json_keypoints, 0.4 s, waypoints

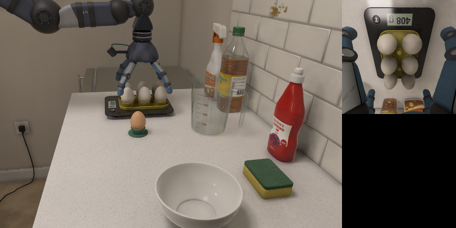R 538 38 987, 0 0 -100, 71 71 0, 150, tips 0 -106 133, 106 0 134, 0 106 134, -106 0 134. Base. Camera 428 -835 1281, 21 89 -41, 98 -22 4
{"arm": {"points": [537.8, 37.8, 1106.7, 477.8, -22.3, 986.6, 597.9, 98.1, 986.8], "thumb": [0.0, -105.6, 133.4], "index": [105.6, 0.0, 133.9], "middle": [0.1, 105.5, 133.9], "ring": [-105.5, 0.0, 133.9]}, "base": [0.0, 0.0, 0.000]}

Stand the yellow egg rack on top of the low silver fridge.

{"arm": {"points": [537.9, 37.8, 1070.7, 477.9, -22.2, 950.6, 598.1, 98.2, 950.8], "thumb": [0.0, -103.7, 134.9], "index": [104.0, 0.0, 134.9], "middle": [0.1, 104.0, 134.9], "ring": [-104.0, 0.0, 134.9]}}
